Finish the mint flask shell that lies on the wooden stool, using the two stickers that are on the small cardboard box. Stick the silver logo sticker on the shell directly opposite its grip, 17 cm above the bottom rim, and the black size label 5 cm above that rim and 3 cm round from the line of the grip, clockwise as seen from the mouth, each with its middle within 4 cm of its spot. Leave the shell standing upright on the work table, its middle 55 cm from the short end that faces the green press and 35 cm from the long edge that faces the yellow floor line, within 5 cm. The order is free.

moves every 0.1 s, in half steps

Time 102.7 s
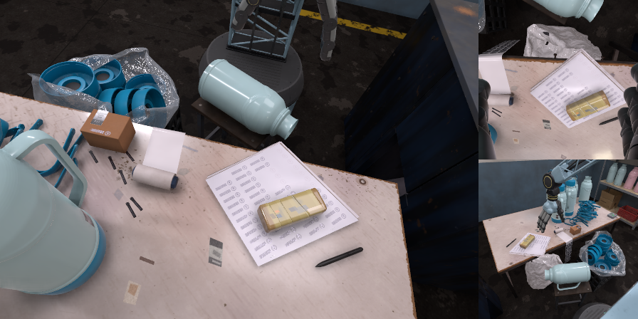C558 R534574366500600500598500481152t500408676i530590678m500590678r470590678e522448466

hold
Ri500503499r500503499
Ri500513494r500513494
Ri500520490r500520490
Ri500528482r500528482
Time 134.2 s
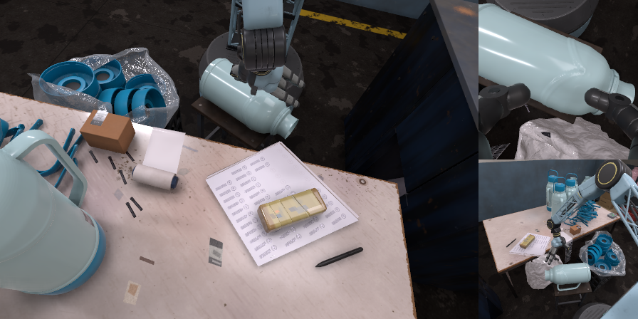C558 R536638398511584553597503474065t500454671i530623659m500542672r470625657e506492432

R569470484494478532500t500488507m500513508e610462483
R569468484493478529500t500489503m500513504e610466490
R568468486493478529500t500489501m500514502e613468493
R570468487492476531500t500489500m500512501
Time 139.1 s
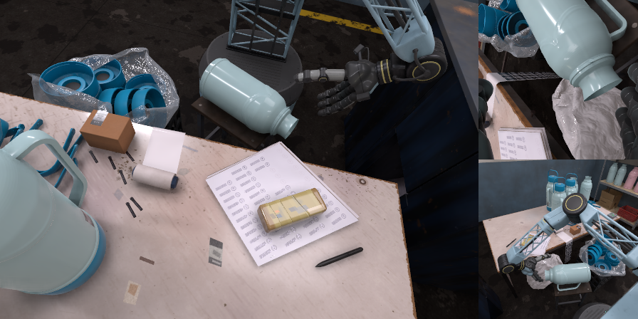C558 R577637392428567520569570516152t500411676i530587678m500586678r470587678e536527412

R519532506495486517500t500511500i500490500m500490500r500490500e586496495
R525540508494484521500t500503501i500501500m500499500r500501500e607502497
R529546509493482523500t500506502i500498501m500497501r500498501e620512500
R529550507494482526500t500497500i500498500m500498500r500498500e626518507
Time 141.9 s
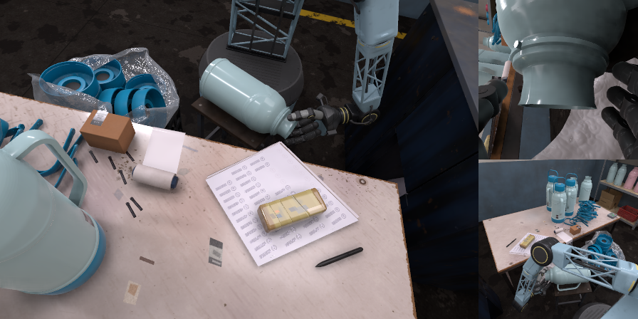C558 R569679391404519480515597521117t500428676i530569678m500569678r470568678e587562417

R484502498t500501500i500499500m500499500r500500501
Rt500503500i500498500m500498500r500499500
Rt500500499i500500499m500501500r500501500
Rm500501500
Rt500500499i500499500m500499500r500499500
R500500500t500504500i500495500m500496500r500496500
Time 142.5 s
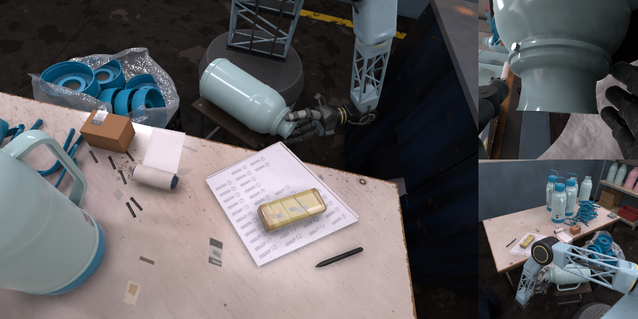C558 R568679390404519480515597521113t500430676i530568678m500567678r470567678e586562416

Rt500505500
Rt500505500i500495500m500496500r500496500
Ri500495500m500496500r500495500
Ri500499500m500496500
Rt500502500m500496500r500495500
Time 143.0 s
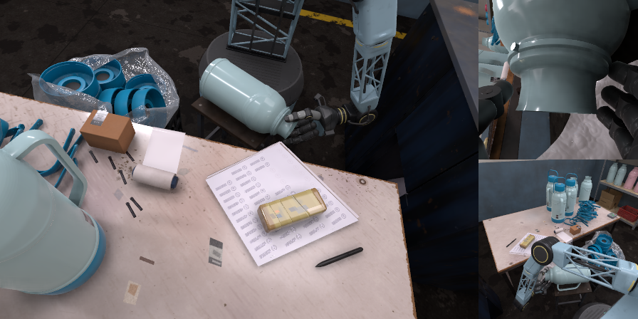C558 R568680390404519480515597521104t500435676i530563678m500562678r470562678e586562416

Rt500503500m500496500r500495500
Rt500504500m500496500r500495500
Rt500504500m500495500r500495500
Rt500504500m500495500r500495500
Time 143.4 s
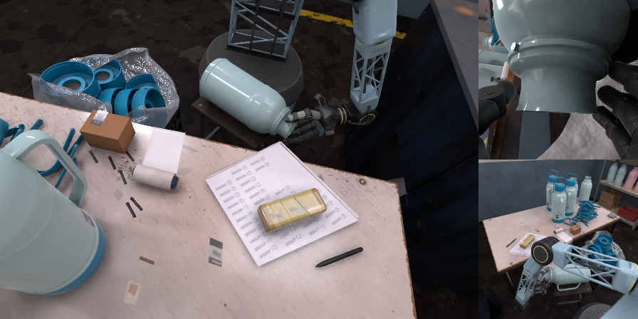C558 R568680390404519480515597521096t500438675i530564678m500557678r470556678e586562416

Rt500504500m500495500r500495500
Rm500495500r500495500
Rt500503500m500495500r500495500
Rt500503500m500495500r500495500
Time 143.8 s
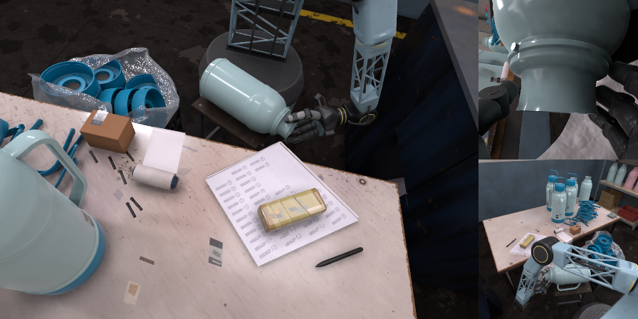C558 R568680390404519480515597521087t500441675i530564678m500551678r470550678e586562416

Rt500504500m500495500r500495500
Rm500495500r500495500
Rt500505500m500500499r500495500
Rt500505500m500501500r500495500
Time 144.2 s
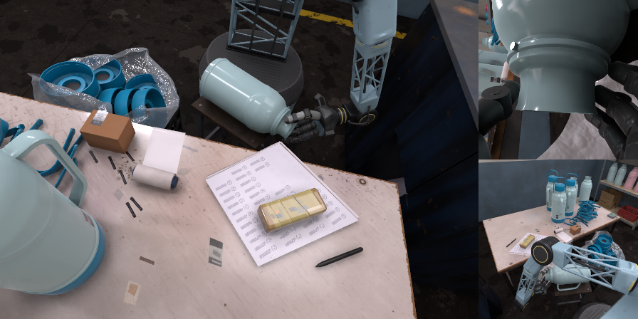C558 R568680390404519480515597521080t500445675i530563678m500548678r470545678e586562416

Rt500505500r500495500
Rt500505500r500495500
Rt500505500r500495500
Rt500505500r500495500
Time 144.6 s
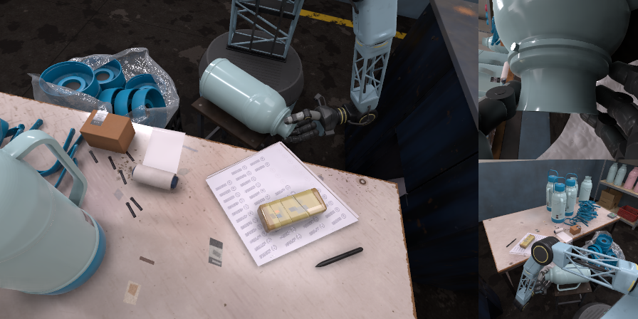C558 R568680390404519480515597521077t500449676i530564678m500550678r470540678e586562416

Rt500503500i500497500m500498499r500498499
R500500500t500511499i500493501m500494500r500495499
Rt500519497i500488501m500490499r500490498
Rt500522497i500487501m500489499r500489498
Rt500522496i500486500m500489499r500488498
Rm500489499
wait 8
Re483510495
Re462514492
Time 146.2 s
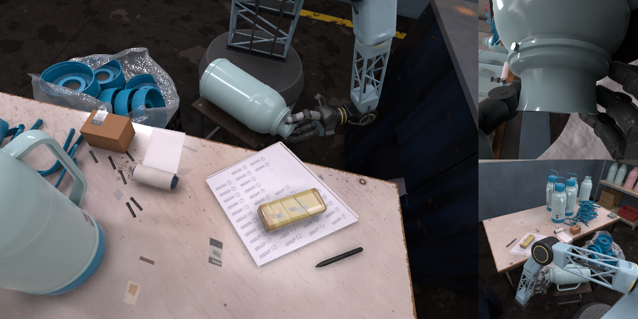C558 R569680390404519481515597521073t500452676i530562678m500548678r470538678e585563416

Re462518492
R500494500e474510494
R499478497e497480497
R497454492498500499500e522440500
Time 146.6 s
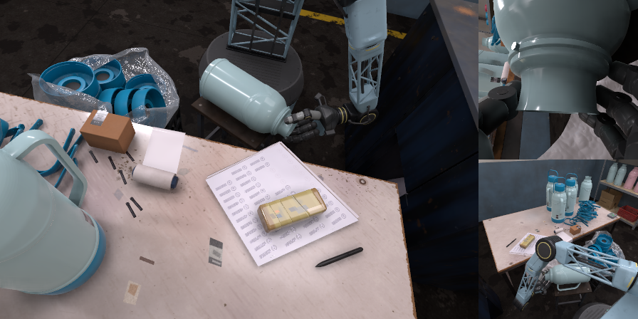C558 R568678390404520481516597521073t500452676i530562678m500548678r470538678e580563415

R498428488496502499500e547406506
R499408487494504498500e536390506
R497392486493504495500e506390502
R494384483491506494500e480390501
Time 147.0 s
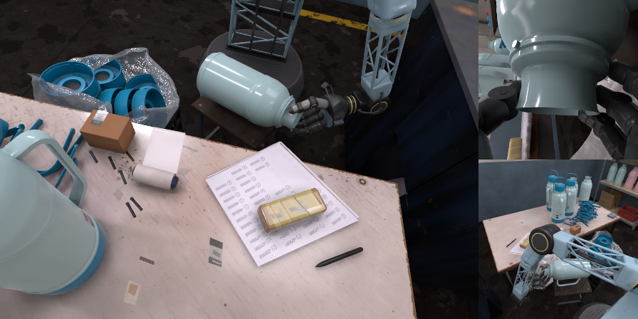C558 R568660388404522480519597516073t500452676i530562678m500548678r470537678e585541415

R493388486486508492500e468392505
R492386488481510488500e464388509
R488392491475512486500e460390514
R488402493472514484500e460398519
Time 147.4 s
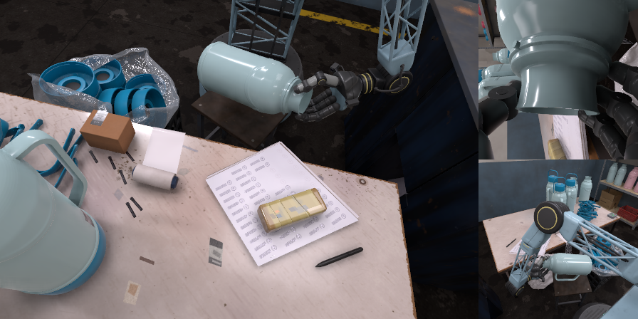C558 R566637385406529482530595500073t500452676i530562678m500548678r470537678e577517417

R487410495471514482500e459404522
R487410495471514482500e459406527
R487412495471514482500e460410531
R489414496471514482500e462412537
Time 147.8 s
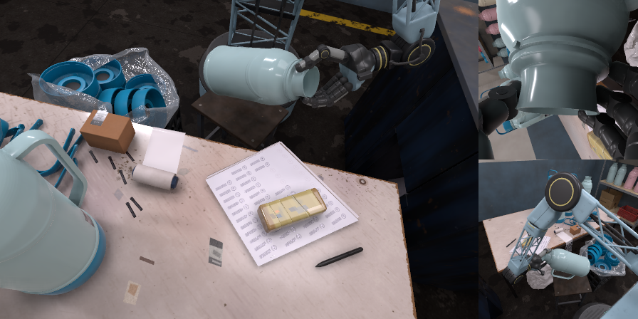C558 R564621384409538483541589478073t500452676i530562678m500548678r470537678e567496423

R489412496471514482500e462412541
R487412495472514483500e461412545
R483410493472512483500e460412551
R478408491473512481500e455412560
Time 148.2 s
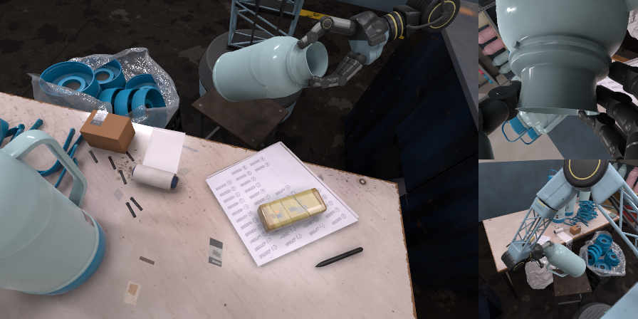C558 R561601383415549481551572453073t500452676i530562678m500548678r470537678e559476433

R468404487475510477500e446408571
R458404481475508475500e438406581
R445404476481506473500
R436410470487502473500
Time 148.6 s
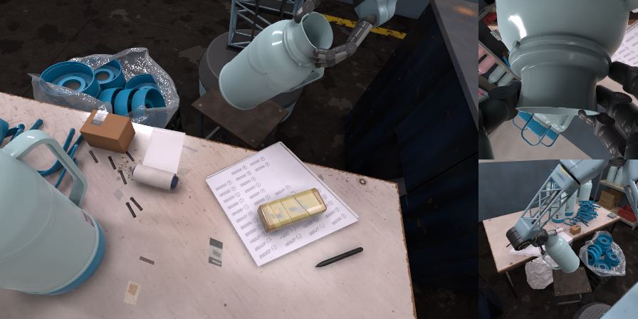C558 R553581379424560476560551438073t500452675i530562678m500548678r470537678e546457450

R427414467491498475500
R422420465493496474500
R419424461495494474500e439448588
R419426461495492474500e444458581
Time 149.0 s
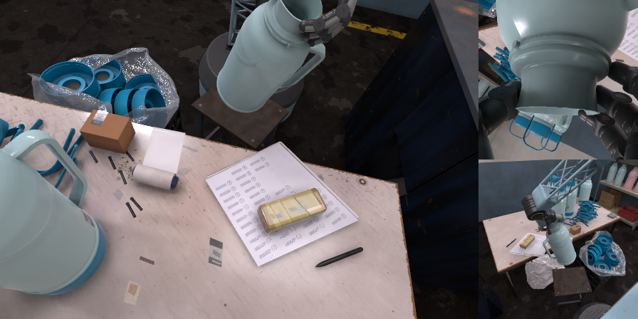C558 R539567372436571471568536437073t500452675i530562678m500548678r470537678e533443469

R419426461495492474500e451466575
R419424461495494474500
R417426459495494474500
R419430455495492474500e468486548
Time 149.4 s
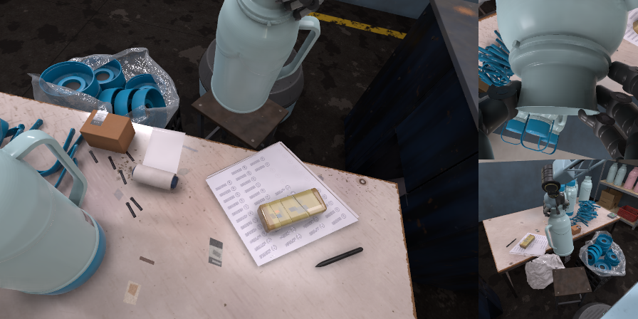C558 R520550363453581465578519440073t500452675i530562678m500548678r470537678e524437484

R420436447494488476500e484490530
R427442434493484480500e492498510
R437456419491480484500e488510487
R449470407490476487500e469524469
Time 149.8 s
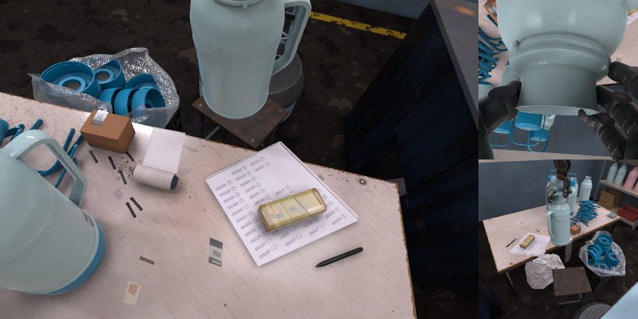C558 R506538349470585457586504449073t500452675i530562678m500548678r470537678e520437486

R463486397488472493500e463532453
R474498393486472499500e459540445
R485508391485470500500e453548440
R490512390484470502500
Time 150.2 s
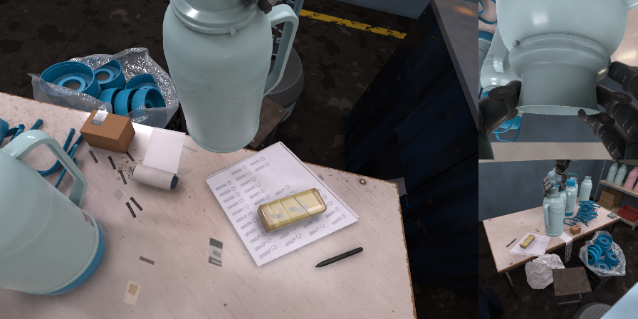C558 R500536326483581445594498467073t500452675i530562678m500548678r470537678e511445475

R488514390484470502500e452562436
R490516390484470502500e453568434
R493516392484470502500
R493516394484470502500e449584434
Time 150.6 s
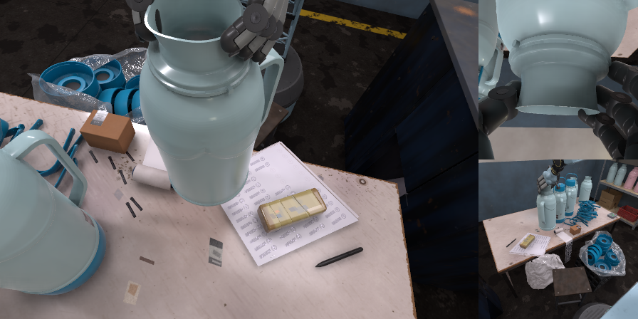C558 R497539303494575434599497488073t500452675i530562678m500548678r470537678e501460461

R493518394486466503500e459592430
R497522400486464503500e466598428
R498530418488464502500e467600437
R501536438491462501500e466600446
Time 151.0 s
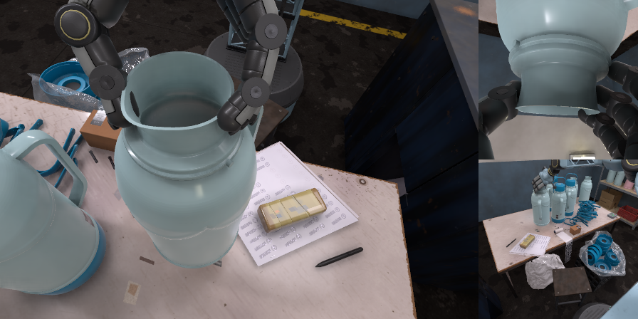C558 R496542284508570429599499510073t500452675i530562678m500548678r470537678e493480447

R507542460496460500500e464598456
R512546475498460499500
R510546487500460500500
R508544490500462500500
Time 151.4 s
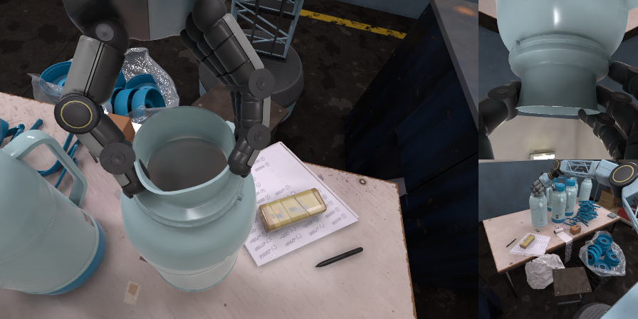C558 R497551276530568434591501541073t500452675i530562678m500548678r470537678e487500438

R507540492501466498500
R507536492503470499500
R505530493502476501500
R507522492500480500500
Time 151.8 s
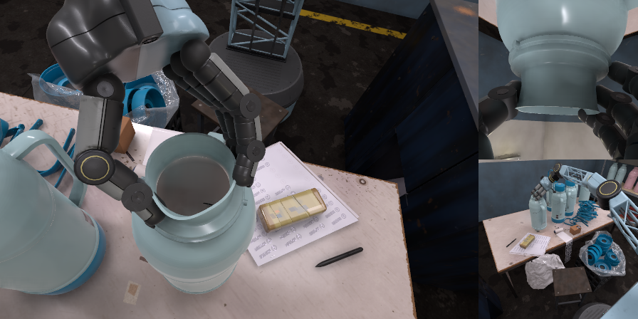C558 R499559275544569443579500561073t500452675i530562678m500548678r470537678e492518428

R507514494500484500500
R505512498502490501500e577568453
R506508502502496501500e546536475
Re514510491
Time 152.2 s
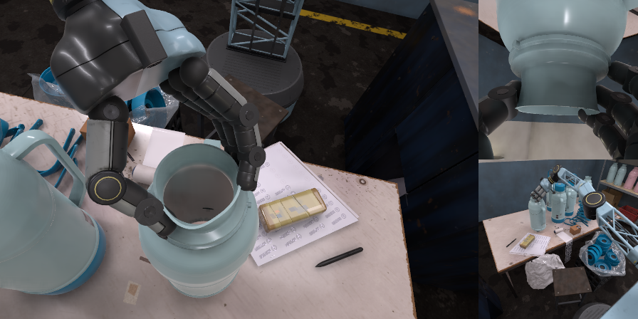C558 R499562275549569446574500567073t500452675i530562678m500548678r470537678e505531419

R499498502
hold
hold
R500500500
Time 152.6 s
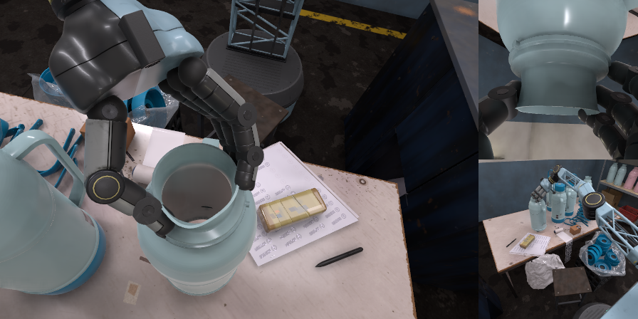C558 R499562275548569447574500567073t500452675i530562678m500548678r470537678e505531419

R501506498498500499500e464482520
R502514501496500499500
R498518506496500500500
R500520504496500500500
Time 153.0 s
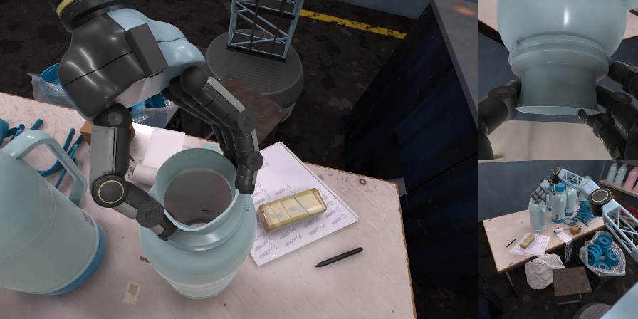C558 R500565274549568445574501567073t500452675i530562678m500548678r470537678e496526424

R504522501496500499500
R501518503
R499514502
R499510502
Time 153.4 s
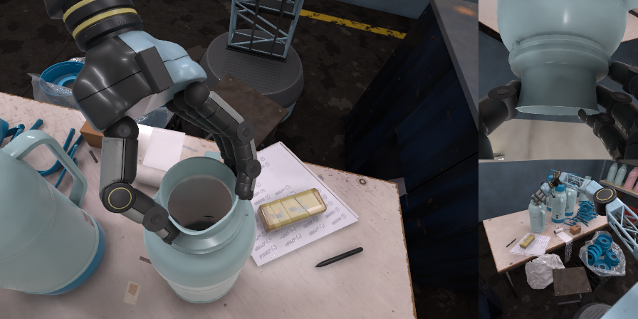C558 R500569275549567444574502567073t500452675i530562678m500548678r470537678e491526427

R500510500
R500512500
hold
hold
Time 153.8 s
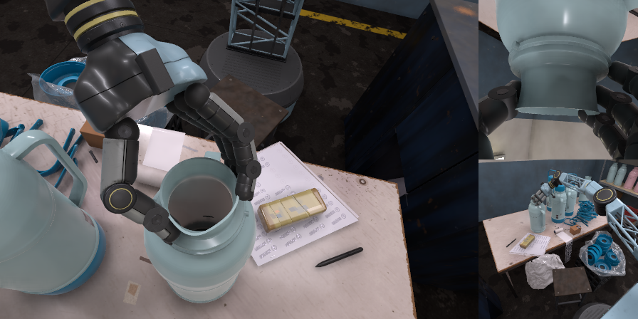C558 R500570275549567444574502567073t500452675i530562678m500548678r470537678e491526426

hold
R500506500t500512498i500493500m500494499r500495499
R500502500t500501500i500499500m500499500r500499500
Rt500499500i500501500m500501500r500501500
hold
R499502502t500499500i500501500m500501500r500501500
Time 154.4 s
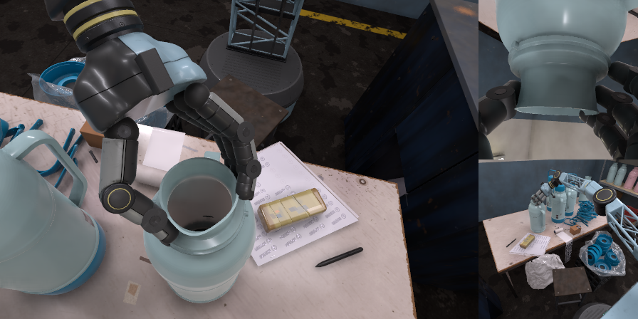C558 R500570275549567444574502567076t500450676i530563678m500549678r470538678e491526426

Ri500501500m500501500r500501500
Rt500496500i500505500m500505500r500505500
Rt500490500i500508500m500508500r500513500
Rt500487500i500510500m500510500r500518500
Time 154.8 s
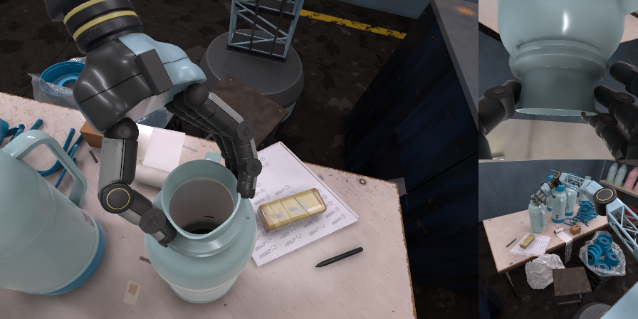C558 R500570275549567444574502567084t500446676i530567678m500553678r470543678e491526427

Rt500486500i500511500m500511500r500521500
Rm500509500r500517500
Rt500491502i500516498m500512501r500526499
Rt500484502i500532490m500518501r500536495
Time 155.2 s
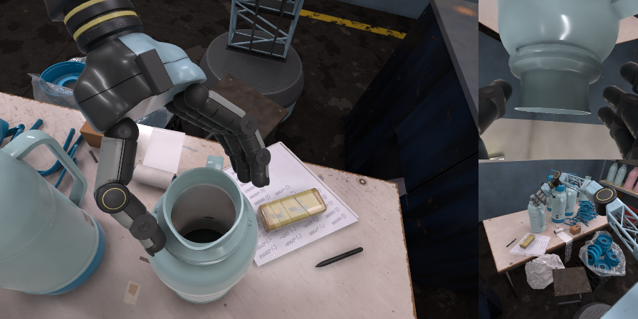C558 R500570275549567444574502567109t500433676i530580678m500565678r470567679e491526427

Rt500477501i500535487m500523500r500550485
Rt500479499i500532483m500516500r500545480
Rt500486498i500520486m500511499
Ri500512491r500513490
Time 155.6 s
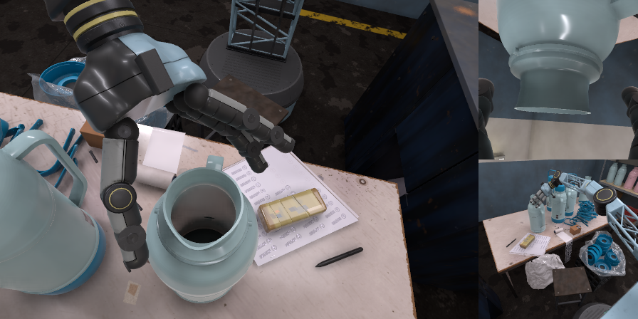C558 R500570275549567444574502567152t500410677i530618662m500588679r470620661e491526427

Rt500497499
Ri500503498
hold
Re504492500
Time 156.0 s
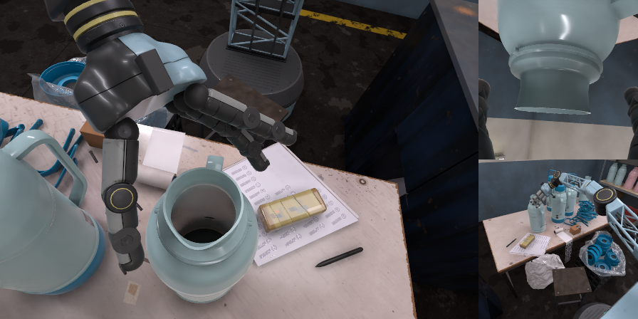C558 R500570275549567444574502567152t500407676i530625657m500591678r470625657e491526427

hold
Re509488499
hold
Re512486498
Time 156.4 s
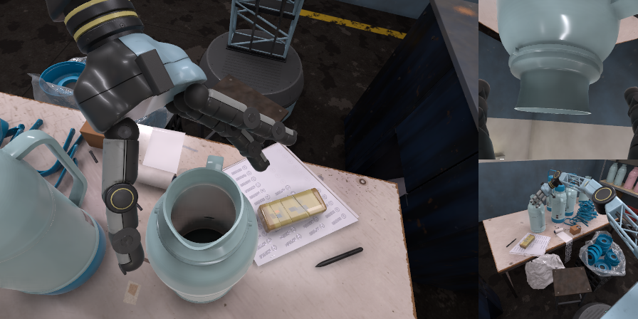C558 R500570275549567444574502567152t500407676i530625657m500591678r470625657e492524426

hold
Re511486500
Rt500501500m500499500
R493488508t500505500m500496500e502476507
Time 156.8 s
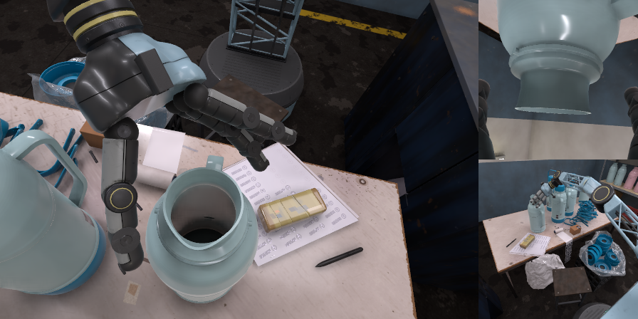C558 R500570275549567444574502567152t500407676i530625657m500591678r470625657e494522426

R481472520t500508500m500492500
R466452536t500510500m500490500
R459444548t500511500m500490500
R453450563506506500500t500510500m500490500
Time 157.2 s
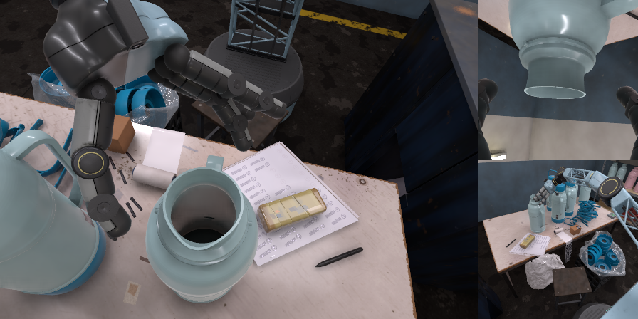C558 R494562281548567444575502567138t500418676i530625657m500579679r470625657e488510433

R452462573514514503500t500508500m500489500e473400562
R449478579519518506500t500506500m500489500e495398556
R451494580524522505500t500506500m500489500e514404546
R453504580526524506500t500506500m500489500e523414539
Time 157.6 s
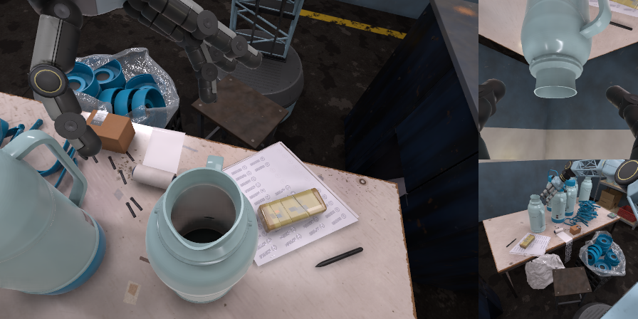C558 R484557297540574446583497556117t500427676i530625657m500566678r470625657e485489445

R454506579527524508500t500507499m500489499
R454506579527524508500t500508499m500489499
R454508579528524507500t500508500m500489500
R452514578528524507500t500508500m500489499
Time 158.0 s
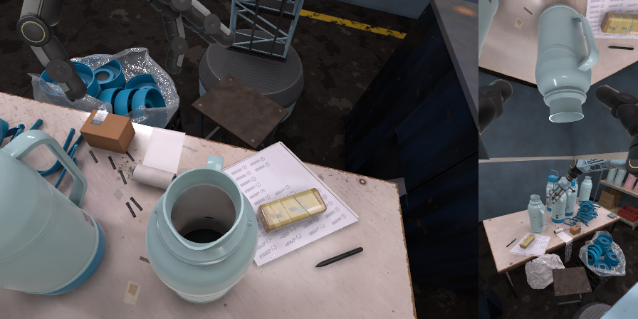C558 R474559314527585454592492539095t500435676i530625657m500553678r470625657e489475453

R451524575528524507500t500509500m500488493
R449536570528524507500t500509500m500488488
R444548566527524508500t500510500m500489485
R443560557525522508500t500509500m500490489
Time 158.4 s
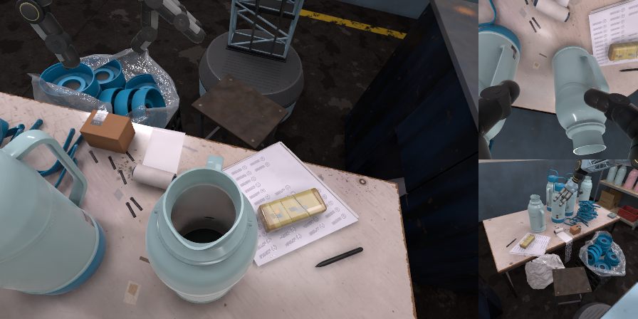C558 R464565328517592465597490523073t500443676i530625657m500539669r470625657e492470456

R443570551523520507500t500509497m500490493
R445578547521518506500t500510492m500491497
R446578543519518506500t500511487m500498499
R447578541519518506500t500511484m500497500
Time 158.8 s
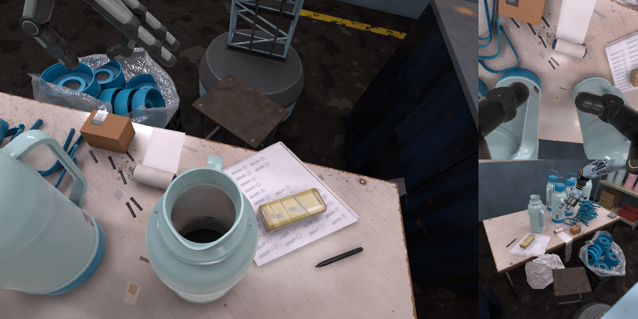C558 R450582340508597479600493505048t500456670i530625657m500528660r470625657e491475452

R445578541519518506500t500510488
R444578543519518506500t500509493
R444578544517518507500t500507498
R448580540515516506500t500499504m500498500e492546471
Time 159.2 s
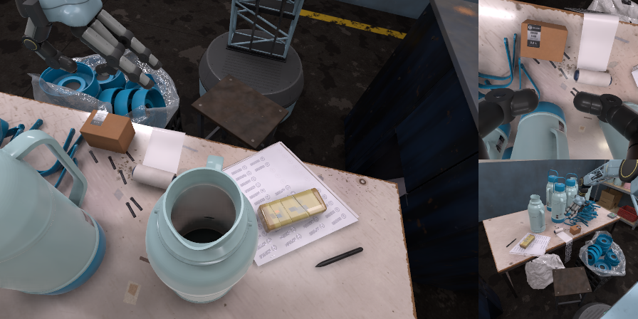C558 R438598349503600491600496491035t500468657i530625657m500526660r470625657e488483447

R454582534515514506500t500497503i500498502m500493497r500498502
R464580525511510504500t500503500i500499500m500500499r500500499
R474576516506506502500m500501500
R481566510504502501500i500501499
